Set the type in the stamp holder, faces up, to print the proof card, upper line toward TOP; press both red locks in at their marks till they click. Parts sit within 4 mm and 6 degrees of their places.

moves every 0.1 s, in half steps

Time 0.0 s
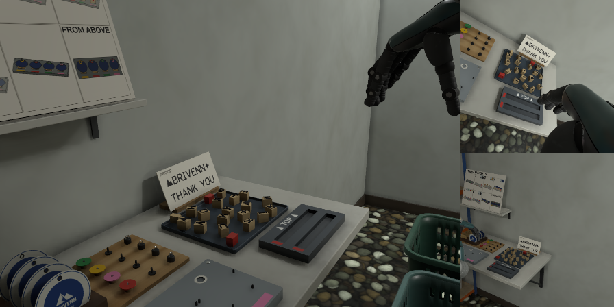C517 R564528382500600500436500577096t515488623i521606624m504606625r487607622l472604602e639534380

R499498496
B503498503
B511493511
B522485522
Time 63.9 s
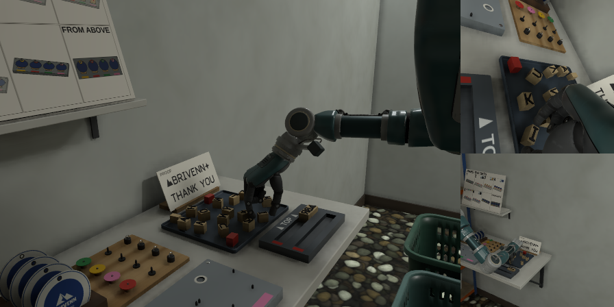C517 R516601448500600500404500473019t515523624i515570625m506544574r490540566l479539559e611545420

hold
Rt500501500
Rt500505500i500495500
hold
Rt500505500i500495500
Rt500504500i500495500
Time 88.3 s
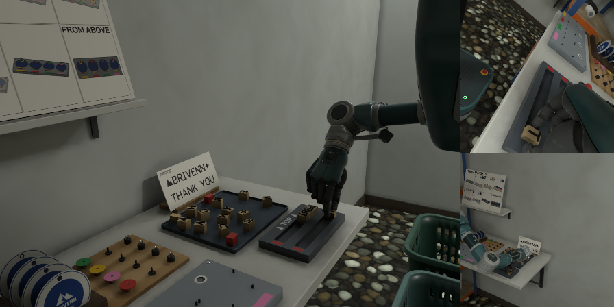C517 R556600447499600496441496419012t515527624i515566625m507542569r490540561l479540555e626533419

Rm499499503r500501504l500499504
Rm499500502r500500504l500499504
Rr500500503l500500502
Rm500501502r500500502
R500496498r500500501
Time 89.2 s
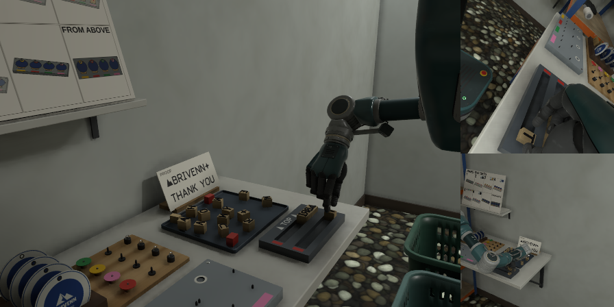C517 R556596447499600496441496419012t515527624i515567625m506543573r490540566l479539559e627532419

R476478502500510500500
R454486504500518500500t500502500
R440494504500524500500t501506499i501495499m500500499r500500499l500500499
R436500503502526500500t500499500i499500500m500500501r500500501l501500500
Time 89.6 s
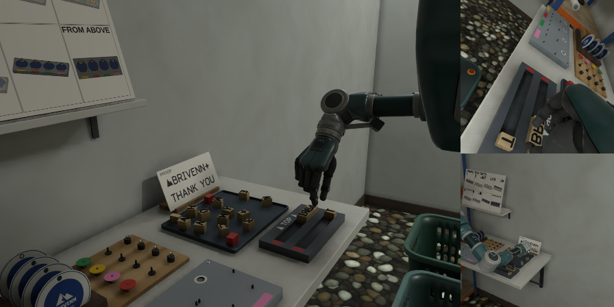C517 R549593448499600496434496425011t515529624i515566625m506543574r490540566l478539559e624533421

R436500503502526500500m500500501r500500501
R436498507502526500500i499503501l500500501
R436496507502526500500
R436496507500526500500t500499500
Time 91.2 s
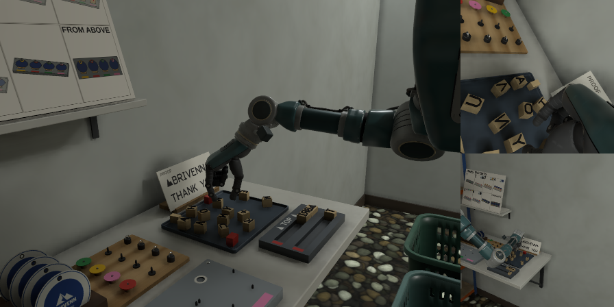C517 R492594457500600499400500495015t515525624i515568626m506543575r490540566l479539560e589549425

R436498503502526500500
R436496505502526500500
R438498505502524500500
R446502503502522500500
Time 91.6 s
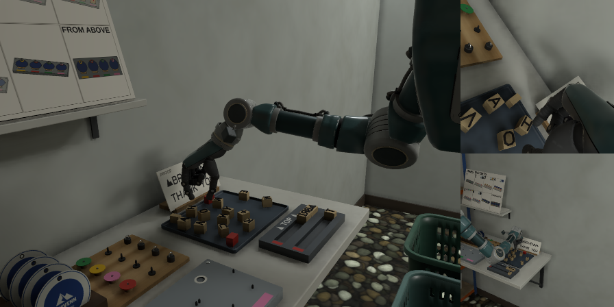C517 R478594458500600499401500514015t515525624i515568626m506543575r490540566l479539560e576552424

R465510500502514500500
R486516498502506500500
R498512498
R502504498
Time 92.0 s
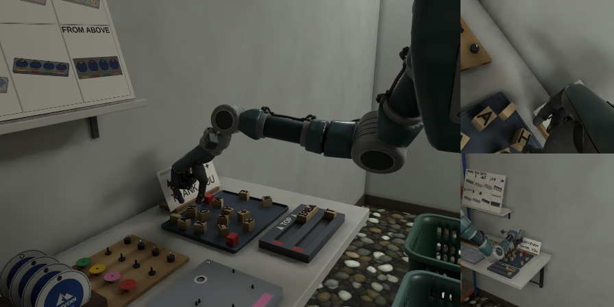C517 R473596459501600500402501521015t515525624i515568626m506543575r490540566l479539560e571553422

R501500496500500502500
hold
R502498498
hold
R504504497
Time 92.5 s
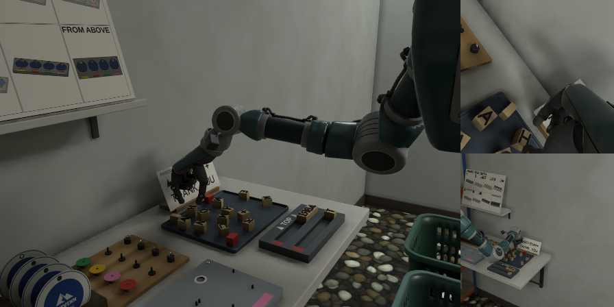C517 R473597458500600500402500521015t515525624i515568626m506543575r490540566l479539560e572554422

R503510495
R503512493
R503508495
R502506498
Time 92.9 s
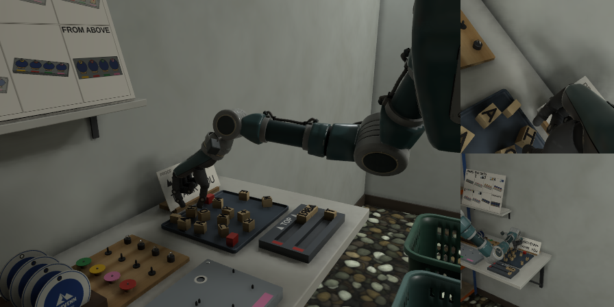C517 R474599458500600500402500521015t515525624i515568626m506543575r490540566l479539560e572554421

R502506498
R499506496
R500506498
R500506500
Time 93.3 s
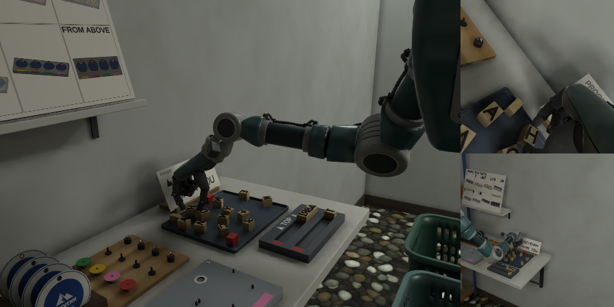C517 R474601458500600500402500521015t515525624i515568626m506543575r490540566l479539560e572555421

hold
R502500498
hold
hold
Rt500502500i500496500
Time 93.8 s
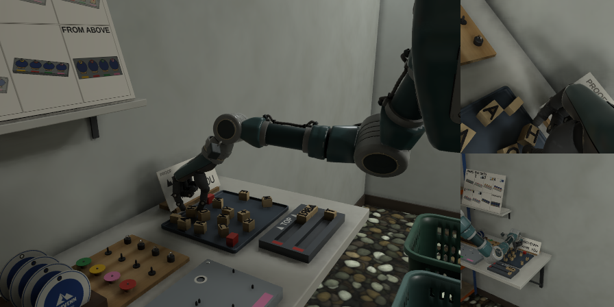C517 R474601458500600500402500521015t515525624i515568626m506543575r490540566l479539560e572555421

Rt500505500i500494500
Ri500493500
Rt501504500i501493499
Rt501503499i501495498m500500499
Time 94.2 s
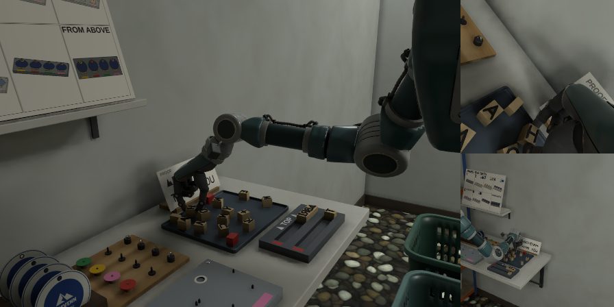C517 R474601458500600500402500521011t515528625i515563626m506543574r490540566l479539560e572555421

Rt501508498i501491497m500500497r500500498l500500498
Rt501511497i502490497r500500497l501500497
Rm500500497r500500497
Rm500500497r500500497l501501497
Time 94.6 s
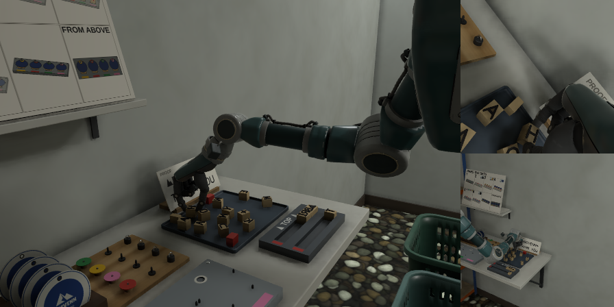C517 R474601458500600500402500521010t515528624i516563626m506544571r490540563l479539557e572555421

Ri501490497m500500497r500500497
Rm500500497r500500497l500500498
R501496496m500500497r500500497l500500498
R501486496
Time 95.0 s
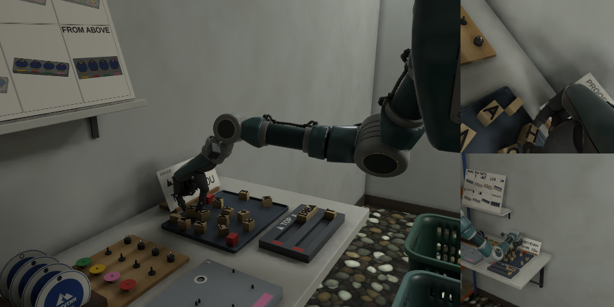C517 R474601458500600500402500521010t515528624i516563625m507544567r490540559l479540554e572555421

R501476496m500500497r500501498l500501498
R501470496
R502470498m500500497r500501498l500501498
R508472497
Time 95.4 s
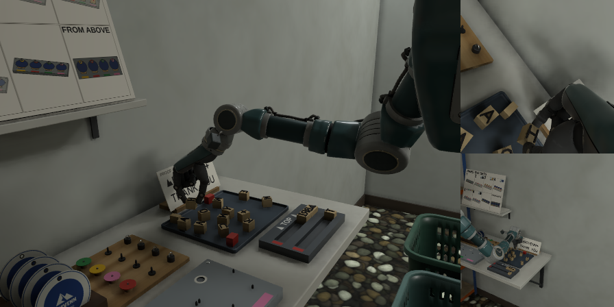C517 R474595458500600500402500521010t515528624i516563625m507544564r490541557l479541552e573554422

R517476493500502500500
R539486491500506500500m500501499r499502499
R557496490500510500500
R563500487500510500500
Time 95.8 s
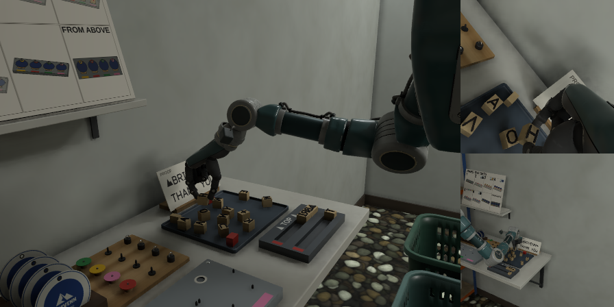C517 R483593456500600500403500526010t515528624i516563625m507545563r490543556l478541551e581554422

R561500487500510498500
R557500488500510498500
R557502488502508500500e554500483
R558500486500508500500
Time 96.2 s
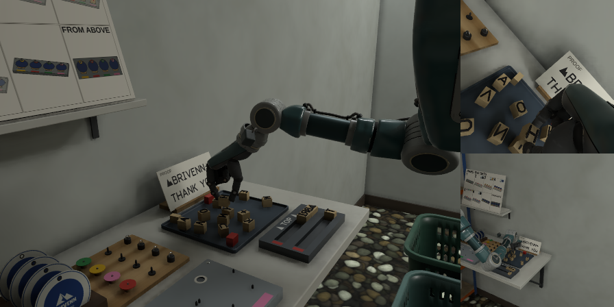C517 R494593455500600501405500532010t515528624i516563625m507545562r490543556l478541551e594554419

R562498485500510500500
R563498487500510500500
R561498487500510498500
R559498488500510498500
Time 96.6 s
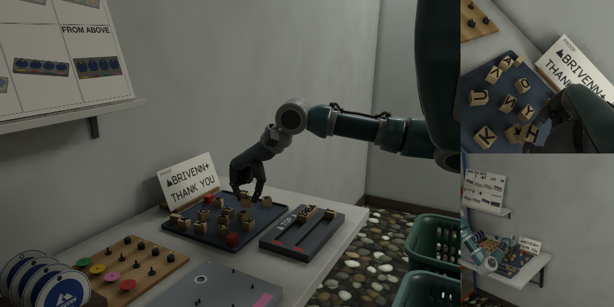C517 R509593452500600500408500540010t515528624i516563625m507545562r490543556l478541551e607552415

R561500487500510500500
R564498485500510500500
R566498484500508498500
R564498485502508498500
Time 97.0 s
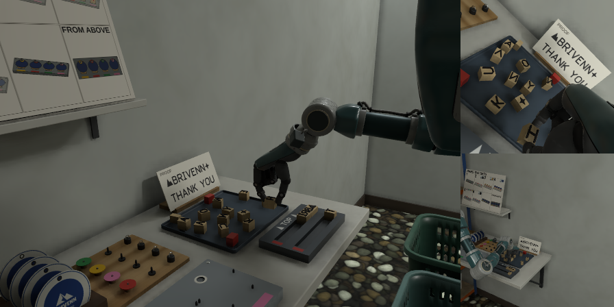C517 R523593449500600500411500546010t515528624i516563625m507545562r490543556l478541551e619549408

R562500485502510500500
R562498485500510500500
R565498487500510498500
R565500489500510498500
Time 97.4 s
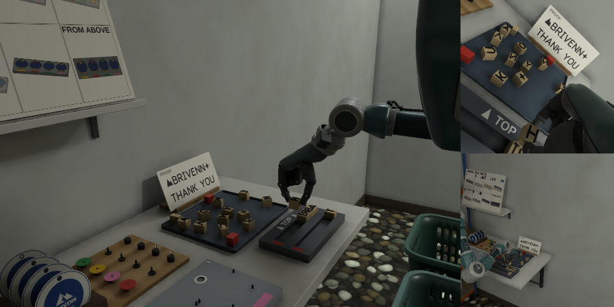C517 R537592447501600501415500553010t515528624i516563625m507545562r490543556l478541551e630545399

R565502487500510500500
R565502487500510500500
R563502487500508500500
R549506489500508498500
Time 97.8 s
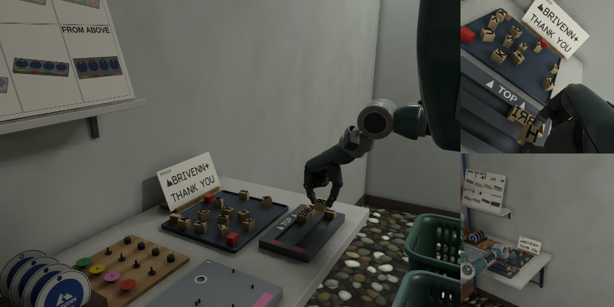C517 R551593444500600501419500558010t515528624i516563625m507545562r490543556l478541551e639541388

R535514492
R515522495
R502524498
R496514499500502500500
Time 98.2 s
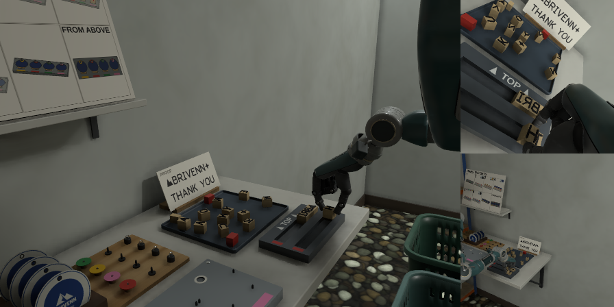C517 R554597444501600500420501560010t515528624i516563625m507545562r490543556l478541551e641540384

hold
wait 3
R498500498
R498502498
R496502499
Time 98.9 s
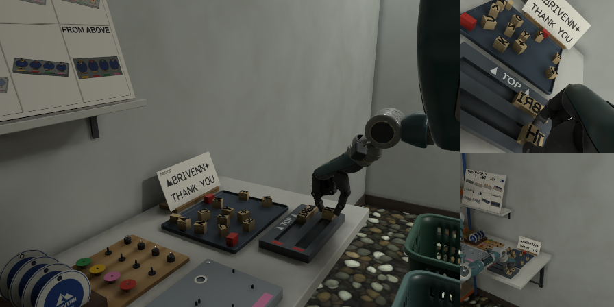C517 R554597443501600500420501560010t515528624i516563625m507545562r490543556l478541551e641541383

hold
hold
hold
R498500500502498500500
R496500503502496500500
